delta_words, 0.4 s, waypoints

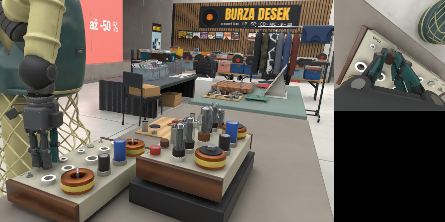R -313 311 653, 0 100 0, 12 0 99, 22. Base. Camera 409, 1 25 97, 100 -4 0

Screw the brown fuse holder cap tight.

R up 1 near 1 cw 10 close 22 B500500500
